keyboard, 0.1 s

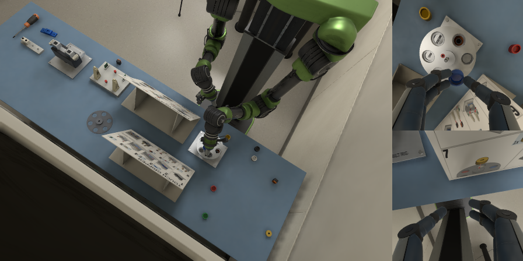R 189 1237 612, 0 100 0, -79 0 61, 41, tips 0 -29 146, 12 29 146, -12 29 146. L 184 1195 348, 0 100 0, -6 0 -100, 22, tips 0 19 145, 12 -19 147, -12 -20 147. Base. Camera 1328, 10 93 34, 99 -11 0

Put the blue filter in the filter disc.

L> a1 f4 x15
